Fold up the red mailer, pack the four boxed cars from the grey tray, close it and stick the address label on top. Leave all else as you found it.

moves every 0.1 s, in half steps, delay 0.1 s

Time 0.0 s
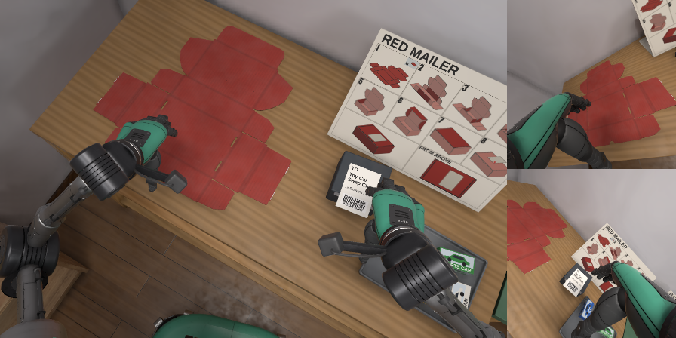C570 R553665285500600500523500597096t515488623i521606624m504606625r487607622l472604602e599673224 L460679319500600500477500403096t515512623i521394624m504394625r487393622l472396602e398691276

hold
R499492497 L501492498
R499474497e497480497 L499474497e504480495
R499456496502500501500e492462493 L499456497503500499500e507462487
R499446496e489454490 L499444497e508452484
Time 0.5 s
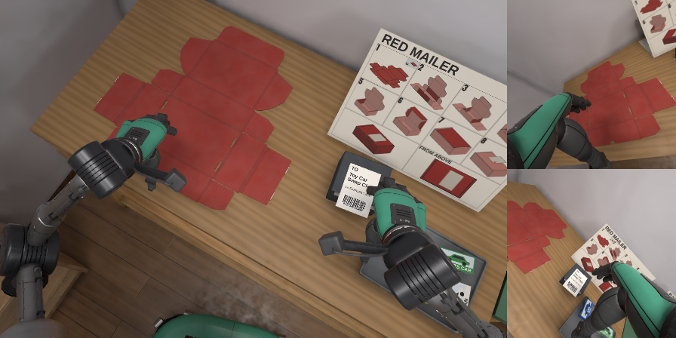C570 R553659284500600501523499597096t515488623i521606624m504606625r487607622l472604602e598669224 L460673319501600501477501403096t515512623i521394624m504394625r487393622l472396602e399687276

R499456496e488462492 L499456496500500500500e510458484
R501468503e491466490 L500468500e508464484
R500486506498500499500e494480494 L502488505e507482487
R500500506 Le506498494
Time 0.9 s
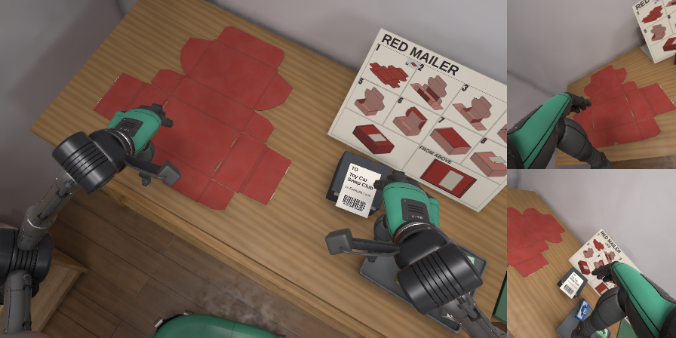C570 R553653284500600500523500597096t515488623i521606624m504606625r487607622l472604602e596662222 L460667319500600500476500403096t515512623i521394624m504394625r487393622l472396602e400680272

hold
L499498502500500500500
L498496499
hold
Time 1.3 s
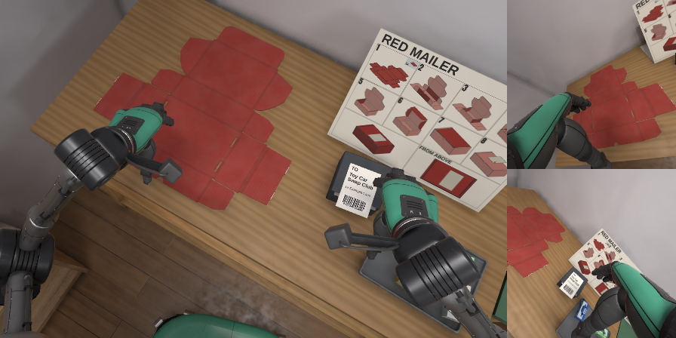C570 R553654285500600500523500597096t515488623i521606624m504606625r487607622l472604602e596663222 L460668319500600500476500403096t515512623i521394624m504394625r487393622l472396602e401681272

B501502500
B504509497
B511521493
B518534489
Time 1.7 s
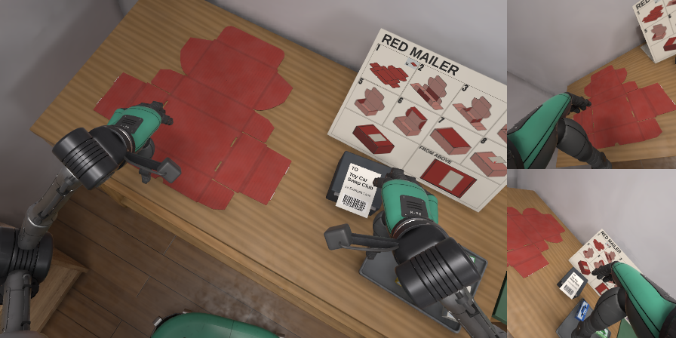C570 R551653287499600500525500597096t515488623i521606624m504606625r487607622l472604602e593663224 L458667322500600501475501403096t515512623i521394624m504394625r487393622l472396602e398681276

B524545487
B527553485
B529556484
B528554483
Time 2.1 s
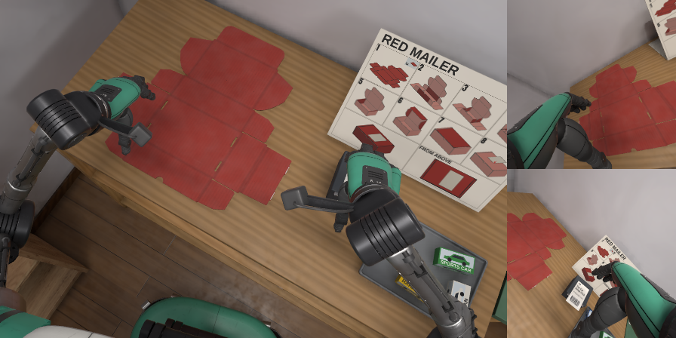C570 R537654299500600500528500596096t515488623i521606624m504606625r487607622l472604602e578663234 L446668338500600500472500404096t515512623i521394624m504394625r487393622l472396602e385681294

B526549485
B521541487
B515530491
B508516495
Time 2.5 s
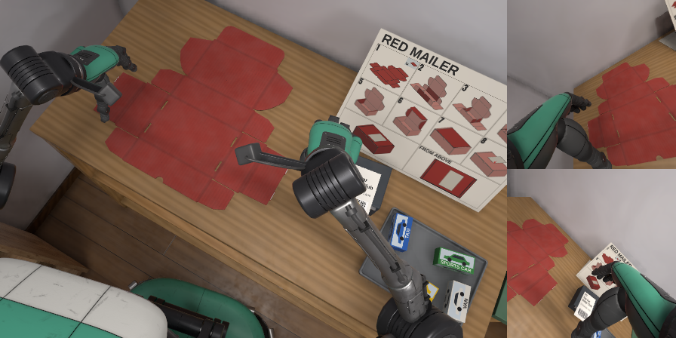C570 R527654310500600499532500595096t515488623i521606624m504606625r487607622l472604602e565663243 L437668352501600500468500405096t515512623i521394624m504394625r487393622l472396602e375681310

hold
hold
hold
hold
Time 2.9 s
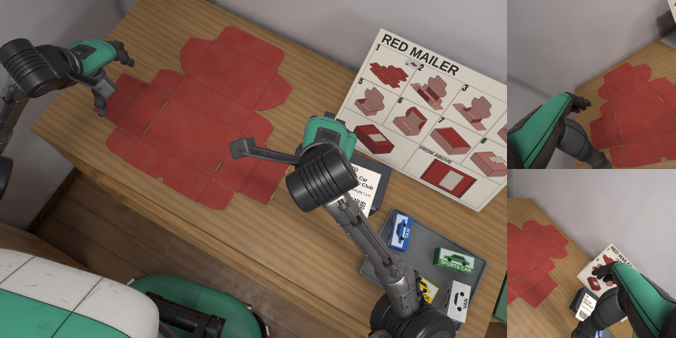C570 R527653309500600500532500595096t515488623i521606624m504606625r487607622l472604602e564663244 L438667352500600500468500405096t515512623i521394624m504394625r487393622l472396602e374681311

hold
hold
hold
hold
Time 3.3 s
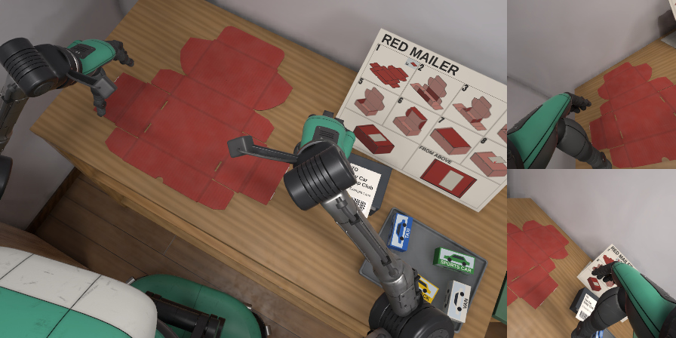C570 R526654310500600500532500595096t515488623i521606624m504606625r487607622l472604602e564663244 L437667352500600500468500405096t515512623i521394624m504394625r487393622l472396602e374681311

hold
hold
hold
Li499500500m500510500r500504501
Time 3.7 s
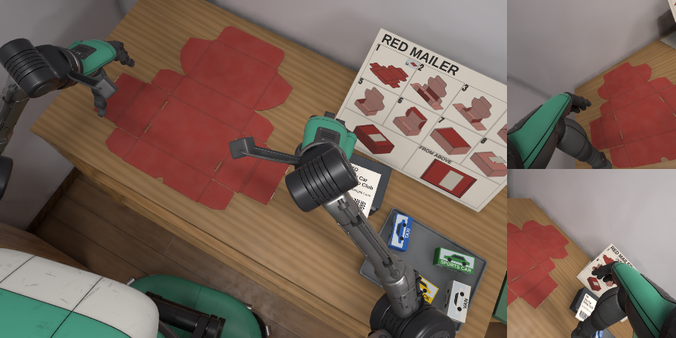C570 R527654310500600500532500595096t515488623i521606624m504606625r487607622l472604602e564663244 L437667352500600500468500405096t515512623i521394624m504394625r487393622l472396602e374681311

Li497500500m500534493r500524499l501512505
Li495500500m501555471r501558481l504543504
Li495500500m502549457r502559455l507563480
Lm502526462r503538450l506550456
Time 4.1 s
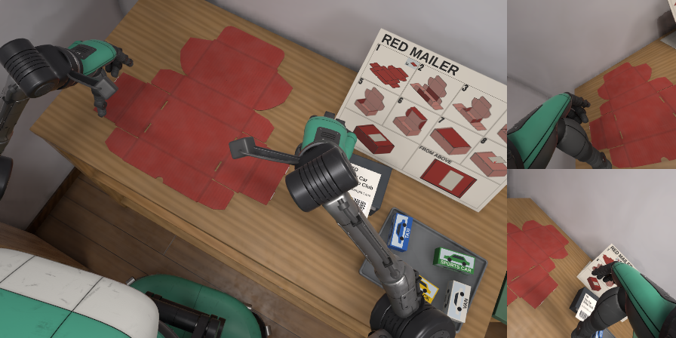C570 R527654310500600500532500595096t515488623i521606624m504606625r487607622l472604602e564663244 L437667352500600500468500405075t515512623i516395624m505449598r488450602l476440605e374681311

Lr501511468l503522458
Lm500502493r501501489l500502477
Lm500501495r500500498l500499492
Lm500500496r500500498l500499497
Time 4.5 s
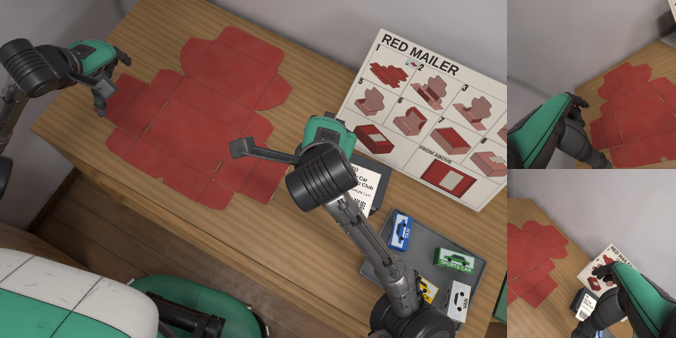C570 R527654310500600500532500595096t515488623i521606624m504606625r487607622l472604602e564663244 L437667352500600500468500405071t515512623i515395624m506457577r490461570l478462562e374681311

Lr500499496l501499498
Lr500500498
Lr500500498
Lr500500499
Rm500498500
Ri498500500m500481499r500489501l500498501
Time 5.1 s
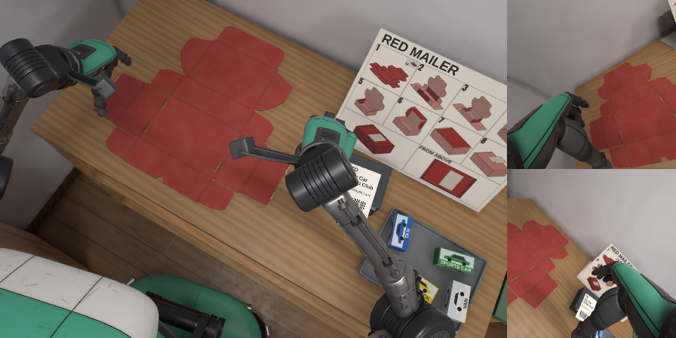C570 R527654310500600500532500595096t515488623i521606624m504606625r487607622l472604602e564663244 L437667352500600500468500405072t515512623i515395624m506456575r490460567l479461560e374681311

Ri496500500m500456485r500458494l502476507
Ri495500500m502445462r502437467l506446496
Rm502459456r503449447l507439468
Ri498500500m502482469r502477457l505461455
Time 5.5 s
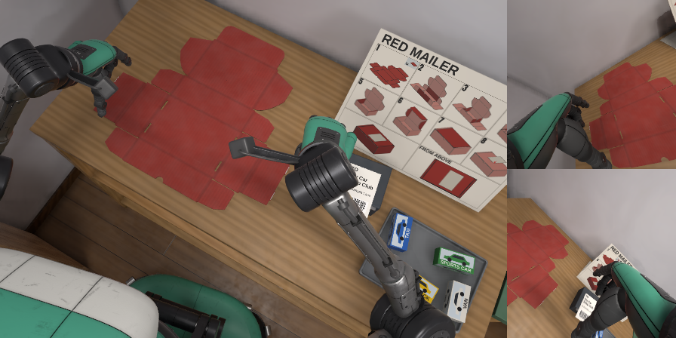C570 R527654310500600500532500595073t515488623i516605624m505548591r489543591l477550598e564663244 L437667352500600500468500405072t515512623i515395624m506456575r490460567l479461560e374681311

Rl501489465
Rm500499494r500500496l500500486
Rm500500495r500500498l501500497
Rr500500498l501500498
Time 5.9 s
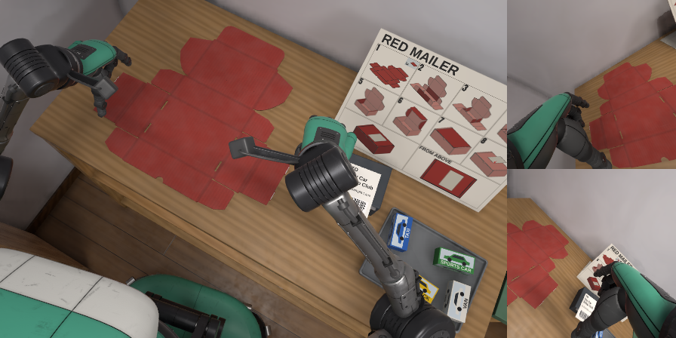C570 R527653310500600500532500595072t515488623i515605624m506543576r490539570l479538563e564663244 L437667352500600500468500405072t515512623i515395624m506456575r490460567l479461560e374681311

Rr500500498
Rr500500498
Rr500500498l500500498
hold
hold
Rr500501499l500501499
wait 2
R501514515502500501500t500503501i500498501e505498491 L499514521504506495500t500497501i500508502e472498490
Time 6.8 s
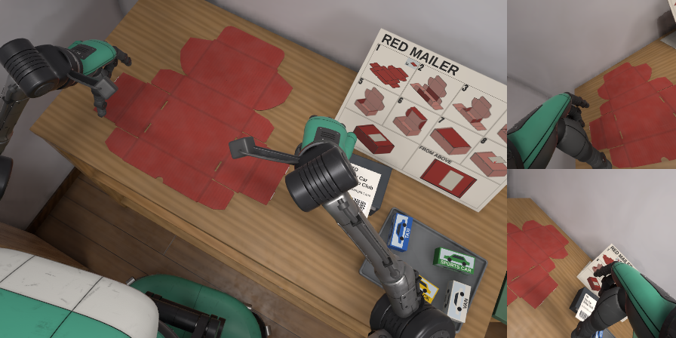C570 R527654310500600500532500595072t515488623i515606624m506543574r490540566l479539559e564663244 L437667352500600500468500405072t515512623i515395624m506456575r490460567l479461560e374681311

R501532534504500499500t500508501i500492501e509496482 L498532542508510490500t500492502i500510502e454504479
R501554558506500500500t500511501i500488501e509494480 L497550567510516484500t500489501i500509501
R502568573508500501500t500506500i500495500e504508489 L499560580513522481500t500494500i500505500
R504576582510500501500t500505500e496524501 L499572587516524480500t500497500i500503500e481550459
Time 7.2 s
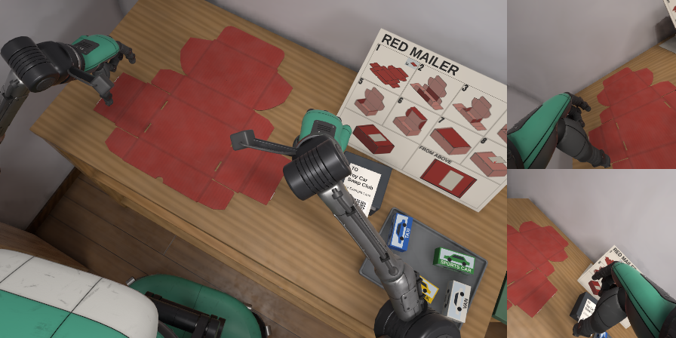C570 R527663320500600503532497595056t515498624i516594626m506543574r490540566l479539559e566662241 L437676364510599506459509409056t515502625i515406625m506456575r490460567l479461560e366684306

R506576583510500501500t500501500i500501499 L497578586516522480500t500499500i500501500e489550460
R502574577512500502500t500511501i500490501m500500499r500500499 L494580587515520482500t500491501i500509501m500500499r500500498l500500499
R494576570515500501500t500502500i500497500m500500501r500500499e481546510 L495580585514518484500t500499500i500501500r500500499
R493582568516500502500t500508501i500492501m500500499e480550508 L498582584512514485500t500495500i500505500
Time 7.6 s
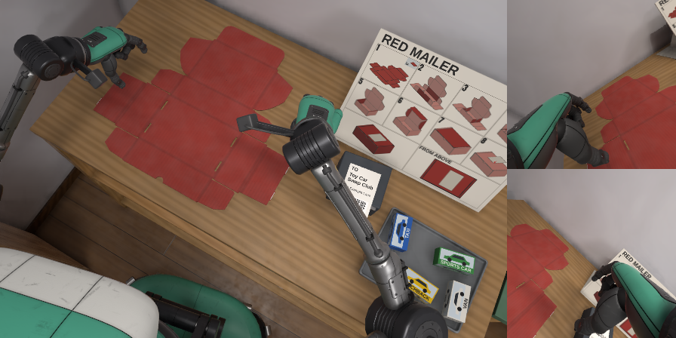C570 R527678336499599510532491594047t515505625i516590626m506543574r490540566l479539559e563670243 L437691382523597512448523418048t515497625i515411626m506456574r490460566l479461559e365691300

R492586569516500502500t500497500i500503500m500500501r500500501 L499586585511512487500t500501499i500496499l500500501
R489590566516498502500 L501584581510512489500m500500501
R483590560519498500500 L502582577510510491500
R484596556521500501500 L505580574508508490500i500499500
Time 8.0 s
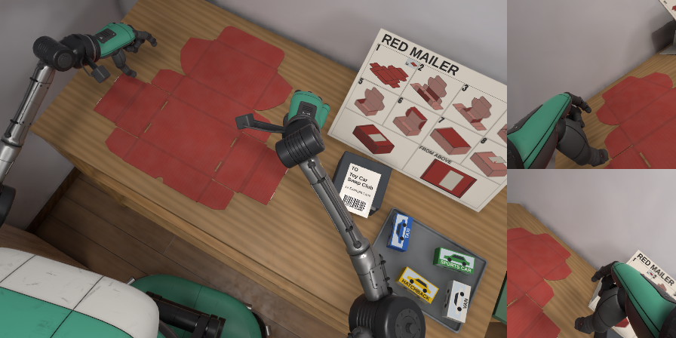C570 R525696350498598520531481593051t515502625i515592626m506543574r490540566l479539559e558679245 L437708398531594515443531424051t515498624i515408625m506456574r490460566l479461560e372694301

R487598555523500502500 L507580570507508492500
R490598552523500502500 L503570563506506494500
R486594546523500502500 L499556551506504496500
R487580538520500503500 L498532529
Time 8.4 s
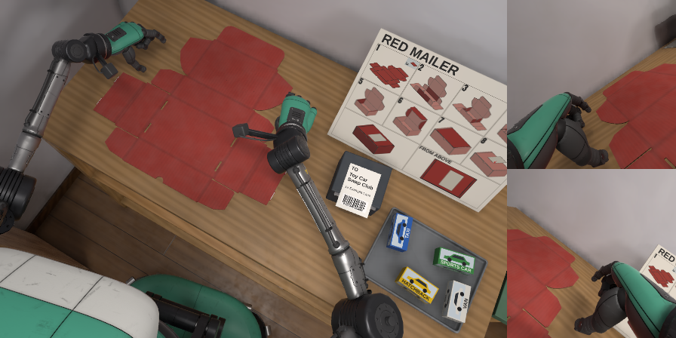C570 R523715361497594534531469590051t515502625i515592626m506543575r490540566l479539559e552689245 L438722411536592517441536428051t515498624i515408625m506456575r490460566l479461560e382691307

R485562529515500501500e474528501 L499512510503500499500
R492534516508500501500
R495512507
R500502500502500501500
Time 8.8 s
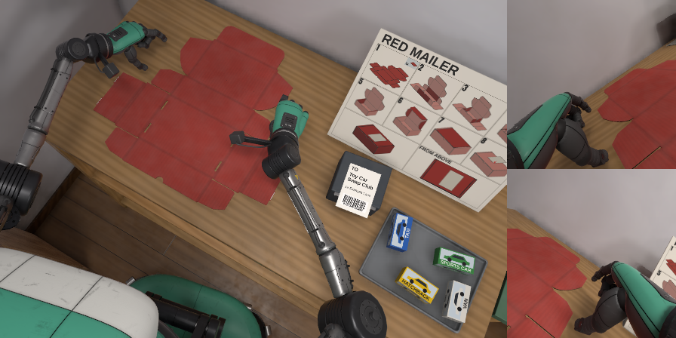C570 R521724365496592540531463588051t515502625i515592626m506543575r490540566l479539559e549692245 L438723412537591517441538428051t515498624i515408625m506456575r490460566l479461560e384691307

hold
hold
R500498500 L500498500
Le516508497
Le527512497
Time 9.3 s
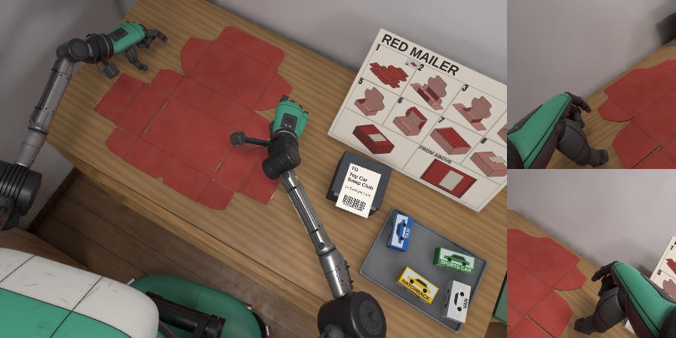C570 R521724365496592540531463588051t515502625i515592626m506543575r490540566l479539559e549692245 L438723412537591518441537428051t515498624i515408625m506456575r490460566l479461560e385691307

Le529512496
hold
hold
hold
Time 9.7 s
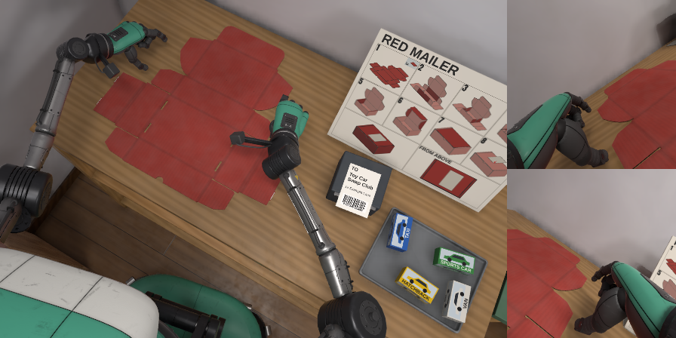C570 R521724365496591540531463588051t515502625i515592626m506543575r490540566l479539559e549692245 L438723412537591517441538428051t515498624i515408625m506456575r490460566l479461560e388693307

R499526496 L497526497
R500550494 L494552492500502500500
R500554494 L494556492
R501534498 L496534499
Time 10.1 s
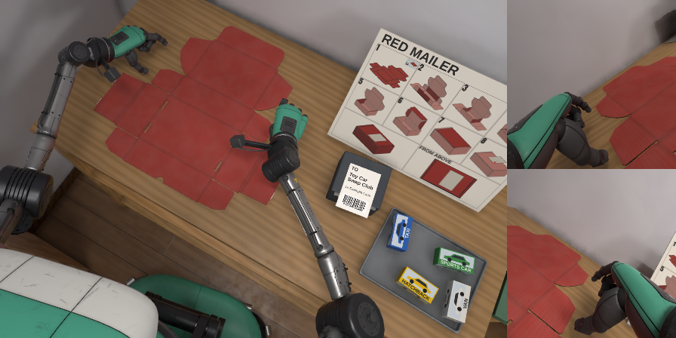C570 R521730364496592540531463588051t515502625i515592626m506543575r490540566l479539559e547695243 L437730411537591517440537429051t515498624i515408625m506456575r490460566l479461560e389694306

R496516499 L499516496
R491510497 L500510489
R484510496t500498499 L503510486t500502500
R480508495 L502508484
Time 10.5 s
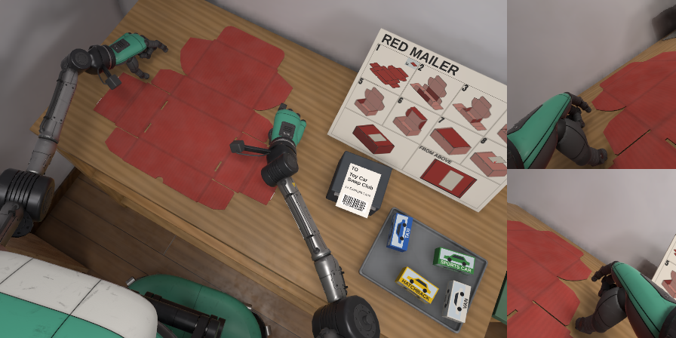C570 R520732363496592540531463588048t513505625i515592626m506543575r490540566l479539559e546696243 L437732410537591518440538429048t514495624i515408625m506456575r490460566l479461560e388695304

R479508488t503495499 L496508475498498499500t502505500
R479506482502498501500t504493500 L484508469t503507500
R478506473500496500500t504492500 L472508460500496500500t503508500
R475508468500496500500t503491500e512502479 L464508453500494500500t502509500
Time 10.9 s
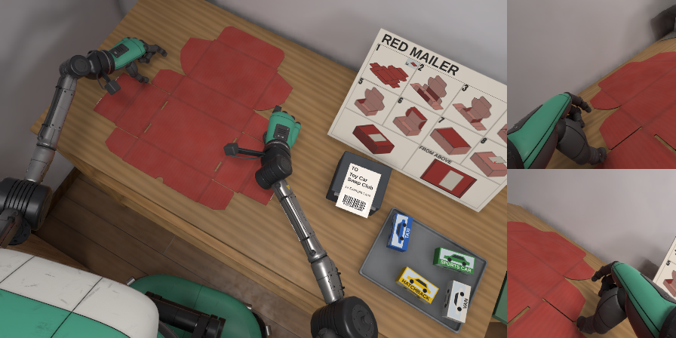C570 R516732361495591540530463588047t514506624i515592626m506543575r490540566l479539559e547697241 L436732405537591518441538428047t515494625i515408625m506456575r490460566l479461560e383701299

R471508462500494500500t502491499 L461508448500494500500t501510500
R468508459500494500500t501490499 L458510445498494499500t500510499
R464508457500494500500t501489499 L457512442498494499500t500511499
R464508459500494500500t500488499 L458514440498494499500t499511498
